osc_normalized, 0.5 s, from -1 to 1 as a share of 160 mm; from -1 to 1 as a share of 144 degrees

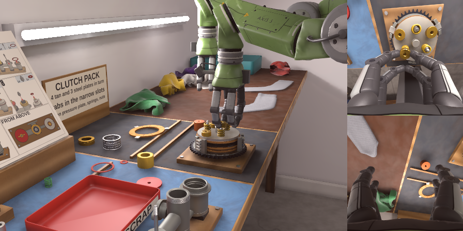R 455 -338 141, 1 0 -100, -12 99 0, 126, tips 18 -74 147, 18 74 147, -18 74 147, -18 -74 147. L 343 -25 109, 0 0 -100, -24 -97 0, 17, tips 18 16 146, 18 -17 146, -18 -6 142, -18 6 142. Base. Camera 247 833 391, 25 -92 -29, -96 -26 -1

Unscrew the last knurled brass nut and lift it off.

[0.000, 0.000, 0.000, 0.000, 0.000, 0.000, -1.00, 0.000, 0.000, 0.000, 0.000, 0.000, 0.000, 0.000, 0.000, 0.000, 0.000, 0.000, 0.000, -0.002, 0.001, 0.005, 0.001, 0.000, 0.009, 0.96, 0.000, 0.000, 0.000, 0.000, 0.000, 0.000, 0.000, 0.000, 0.000, 0.000, 0.000, 0.000, 0.000, 0.000, 0.000]
